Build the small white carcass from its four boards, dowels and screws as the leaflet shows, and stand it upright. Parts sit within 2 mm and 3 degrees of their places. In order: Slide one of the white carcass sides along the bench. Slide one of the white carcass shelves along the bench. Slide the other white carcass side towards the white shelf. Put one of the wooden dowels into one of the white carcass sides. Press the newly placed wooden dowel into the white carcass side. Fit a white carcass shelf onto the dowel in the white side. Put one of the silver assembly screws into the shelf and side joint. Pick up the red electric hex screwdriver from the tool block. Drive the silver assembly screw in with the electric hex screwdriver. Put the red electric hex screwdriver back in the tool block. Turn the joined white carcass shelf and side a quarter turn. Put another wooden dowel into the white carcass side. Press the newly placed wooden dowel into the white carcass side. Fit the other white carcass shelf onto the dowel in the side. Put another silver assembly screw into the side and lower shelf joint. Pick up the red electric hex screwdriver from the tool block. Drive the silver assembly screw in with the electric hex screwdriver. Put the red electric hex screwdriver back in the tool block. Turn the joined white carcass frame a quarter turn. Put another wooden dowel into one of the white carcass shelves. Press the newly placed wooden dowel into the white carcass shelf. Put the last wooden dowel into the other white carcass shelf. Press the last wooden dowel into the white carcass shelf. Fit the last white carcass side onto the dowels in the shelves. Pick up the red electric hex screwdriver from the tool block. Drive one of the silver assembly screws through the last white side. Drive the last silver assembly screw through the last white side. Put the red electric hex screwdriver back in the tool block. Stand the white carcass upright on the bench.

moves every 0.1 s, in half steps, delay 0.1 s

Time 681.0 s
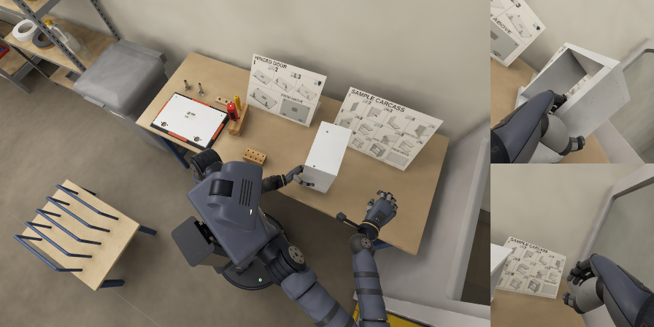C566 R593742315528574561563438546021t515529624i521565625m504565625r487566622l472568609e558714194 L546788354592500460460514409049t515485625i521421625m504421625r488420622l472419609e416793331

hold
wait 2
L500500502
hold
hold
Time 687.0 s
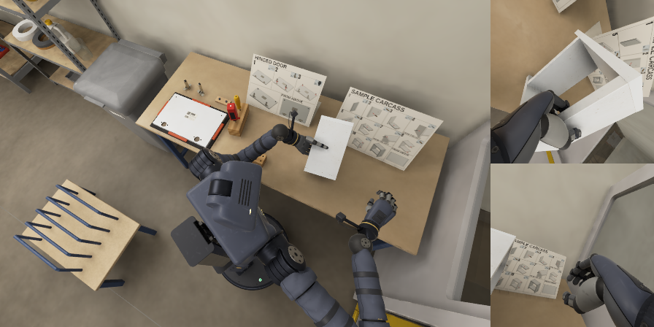C566 R593742315528574561563438546021t515529624i521565625m504565625r487566622l472568609e558714194 L556756378591498459486404474010t514472625i520448623m506446625r488445622l472444610e452786378

L506542510482502517500
L505544505486502515500
L504544501491502514500t509445469i501514492
L501542494m501509495
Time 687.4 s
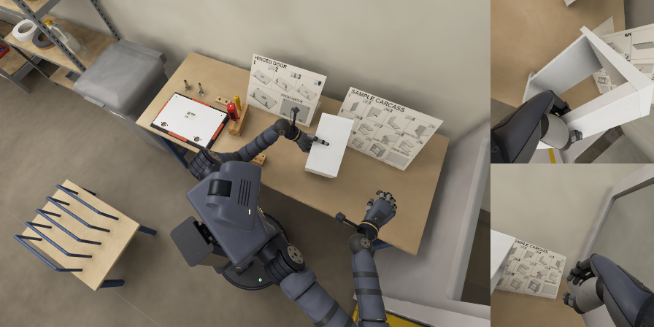C566 R593742315528574561563438546021t515529624i521565625m504565625r487566622l472568609e558714194 L557758382591497459491401486010t514476625i519452621m504449623r488446622l474445609e453785380

Lr500506497
L500540490i501512493
hold
hold
L504500501500500500500
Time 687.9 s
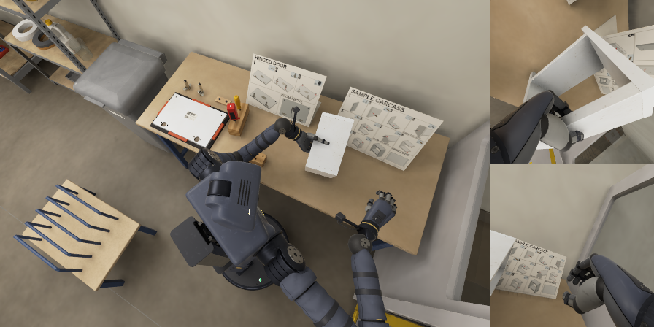C566 R592742315528574561563438546021t515529624i521565625m504565625r487566622l472568609e558714194 L557759382591498459492401487011t516478625i519453620m505450623r487448621l474446609e453785380

hold
Lt507445470i501514492m500510494r502508497
L499496496498500500500t504452473i501523488m500515492r502509496l501503499
L496492499t502455472i501525488m500515492r501506497l500501500
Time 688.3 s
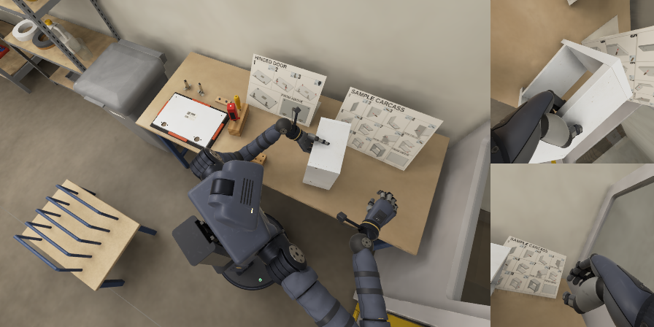C566 R594743315528574561563438546021t515529624i521565625m504565625r487566622l472568609e557714194 L558760382591498458492401487008t520465623i518441624m505443625r487447622l473447609e453786380

L498494502
hold
L500498500500500500500
R496500499 Lt501457473i498527487l500499500
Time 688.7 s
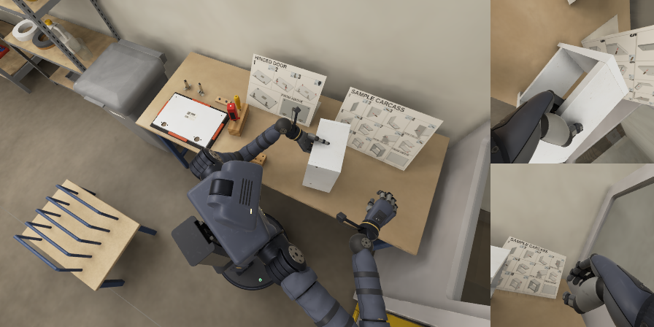C566 R593742315528574561563438546021t515529624i521565625m504565625r487566622l472568609e557714194 L558760383591499459493401487008t522464623i521440625m503443626r487446622l473448609e453785380

hold
L497494497
hold
L498496498t500463480i499523490m501513494r501505498l500501500
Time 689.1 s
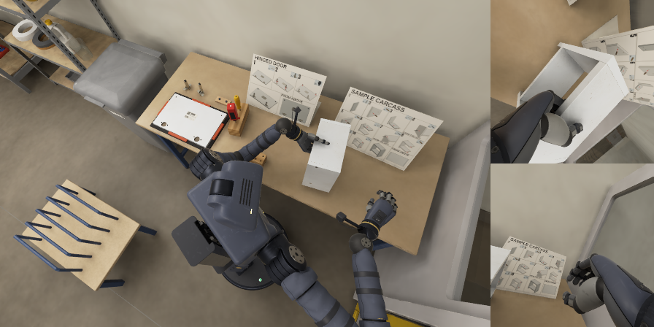C566 R593742315528574561563438546021t515529624i521565625m504565625r487566622l472568609e558714194 L558760383591499459493401487008t522464623i520440625m503443626r487446622l473447609e453785380

Lt499485495i500509497m501505498r500502499
Lt499500500i498499500m500499500r500499500l500499500
Lt497502500i495498500m500498500r500498500l500497500
Lt498504500i498499500m500499499r500498499l500497500
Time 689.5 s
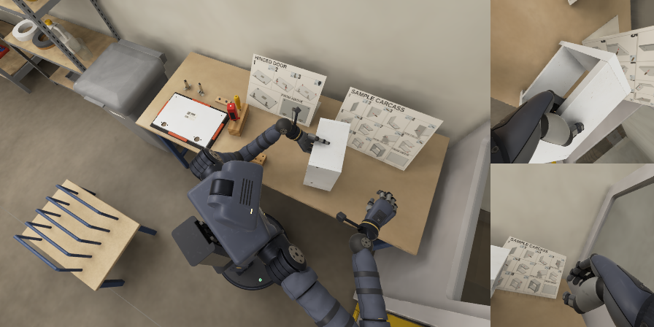C566 R593742315528574561563438546021t515529624i521565625m504565625r487566622l472568609e558714194 L558760383591499459493401487010t523464623i522437626m503440626r487443622l473446609e453785380

Lt499505500i499499499m500499499r501499499l500497500
Lt497512501i499493499m501492498r501490499l500488500
Lt496518501i500483498m501487497r501479498l502476499
Lt495515501i500483499m501484497r501481497l502476498
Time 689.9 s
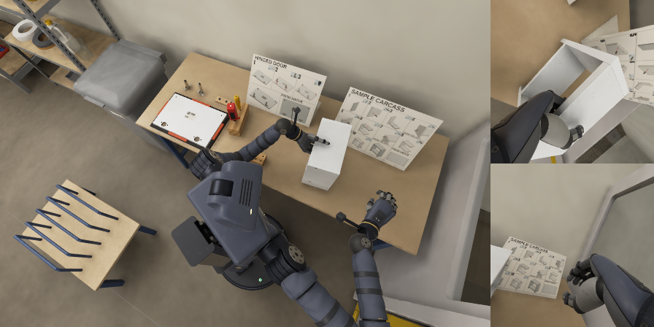C566 R593742315528574561563438546021t515529624i521565625m504565625r487566622l472568609e558714194 L558760382591499459493401487024t521470624i521429626m503432627r487435623l472438610e453785380

Lt496509500m502487498r501489499l501486499
Li500501501m501497501r500499500l499498500
Li500507501m500503502r500503501
Lm499504501
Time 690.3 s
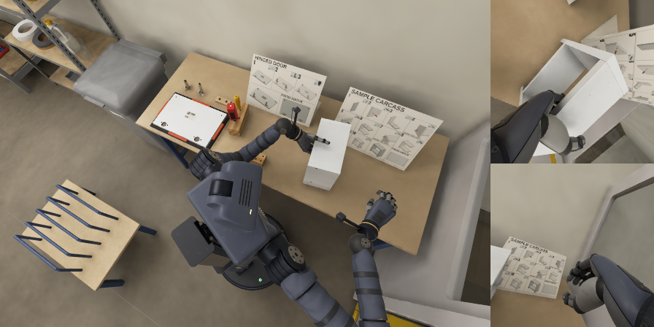C566 R593742315528574561563438546021t515529624i521565625m504565625r487566622l472568609e558714194 L558759382591498459492401487055t516485624i521414625m505416624r488418621l473416609e453785380

Lt499500500
Lm500501500l500501500
hold
hold
L485516501499500506500
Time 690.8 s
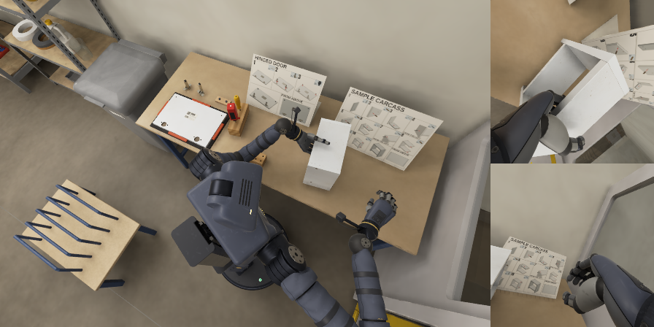C566 R593742315528574561563438546021t515529624i521565625m504565625r487566622l472568609e558714194 L558759382591499459493401487050t515486624i521421626m504421625r488420621l473418609e453785380

L471532504
L454526512501500504500
L440510522
L426506531500502502500
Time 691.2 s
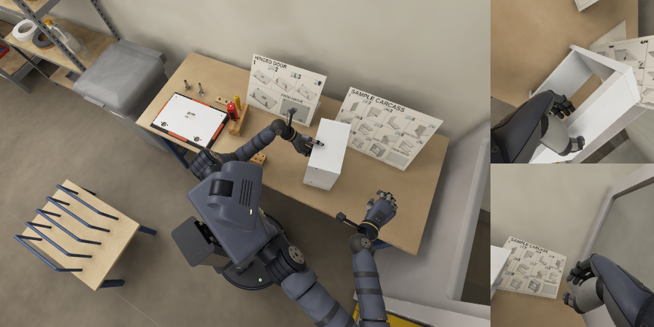C566 R593742315528574561563438546021t515529624i521565625m504565625r487566622l472568609e558714194 L550764384591502459496401487050t515485624i521421626m504421625r488420621l473419609e447787380

L417508535500502502500
L419506533500500502500
L432504528502500502500
L462504516
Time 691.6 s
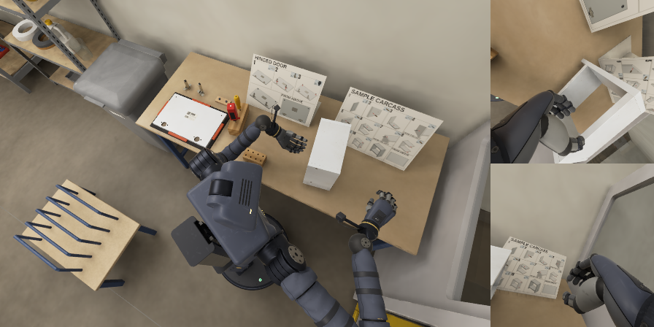C566 R593742315528574561563438546021t515529624i521565625m504565625r487566622l472568609e558714194 L533766391591503459498401488050t515485624i521421626m504421625r488420621l473419609e432787381

hold
hold
hold
L500498500
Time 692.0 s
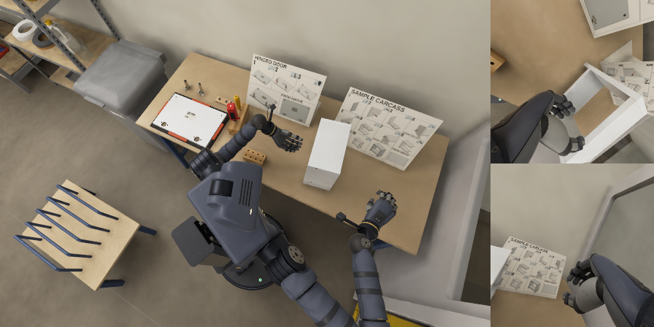C566 R593742315528574561563438546021t515529624i521565625m504565625r487566622l472568609e558714194 L530766392591504458498401487050t515485624i521421626m504421625r488420621l473419609e428787382

hold
hold
hold
hold
Rt500491500i500509500m500509500r500509500l500509500 L477488509t500508500i500492500m500492500r500492500l500491500
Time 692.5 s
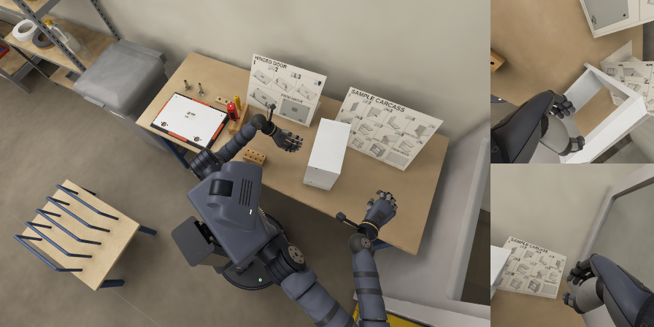C566 R593742315528574561563438546021t515529624i521565625m504565625r487566622l472568609e558714194 L530766392591504458498401487050t515485624i521421626m504421625r488420621l473419609e428787382

Rt500482500i500518500m500517500r500516500l500514500 L455478519t500512500i500489500m500488500r500488500
Rt500476500i500524500m500523500r500522500l500520500 L445476525t500510500m500490500r500490500
Rm500517500l501514499 L452478524l500497499
Rr500510500 L472486514
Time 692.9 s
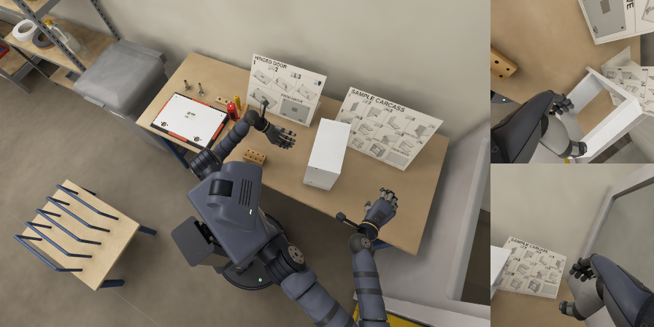C566 R593742315528574561563438546062t515509624i521586626m504585625r487585622l472587610e558714194 L521762396591504459498401487071t515496624i521410626m504410626r488409622l473409609e423785384

Rl500504499
L500500498
hold
Rl500503499
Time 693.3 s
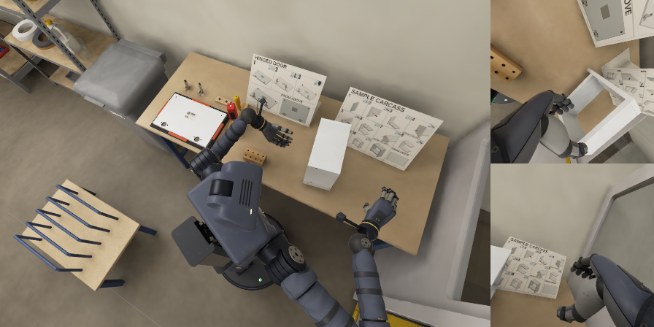C566 R593742315528574561563438546073t515503624i521591626m504591625r487591622l473591609e558714194 L519761397591504458498401487072t515497624i521410626m504409626r488409622l473407608e420785385

hold
hold
hold
hold
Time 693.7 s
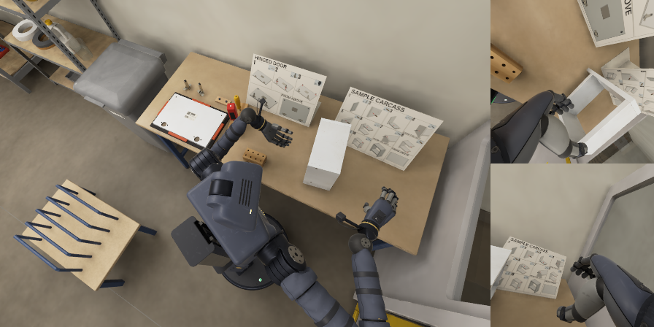C566 R593742315528574561563438546073t515503624i521591626m504591625r487591622l473593608e558714194 L518761397591504458498401487072t515497624i521410626m504409626r488409622l473407608e420785384

hold
hold
hold
hold
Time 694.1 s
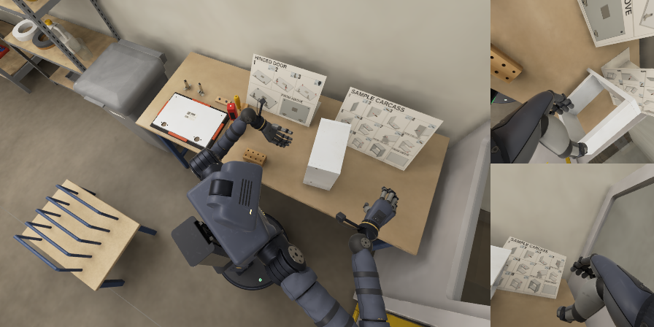C566 R593742315528574561563438546073t515503624i521591626m504591625r487591622l473593608e558714194 L518761397591504458498401487072t515497624i521410626m504409626r488409622l473407608e420785384

hold
hold
hold
hold
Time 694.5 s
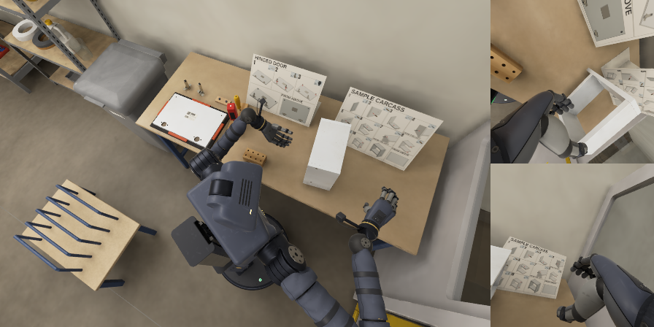C566 R593742315528574561563438546073t515503624i521591626m504591625r487591622l473593608e558714194 L518761397591504458498401487072t515497624i521410626m504409626r488409622l473407608e420785384

done
